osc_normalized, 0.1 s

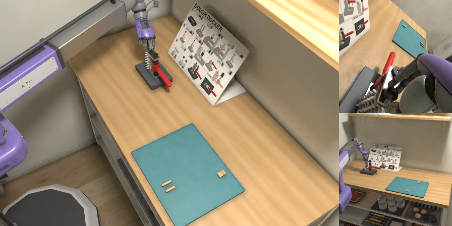R 823 -30 163, -1 0 -100, -38 -93 0, 18, tips 15 30 122, 24 64 123, 6 63 123, -7 29 64, -17 31 57. Base. Camera 27 -942 1172, 45 44 -78, 70 -71 0

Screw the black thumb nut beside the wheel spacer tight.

[0.000, 0.000, 0.000, 0.000, 0.000, 0.000, 0.55, -0.002, -0.008, 0.002, 0.001, 0.007, 0.000, 0.000, 0.008, 0.001, 0.000, 0.000, 0.000, 0.000, 0.000, 0.000, 0.000, 0.000, 0.000]
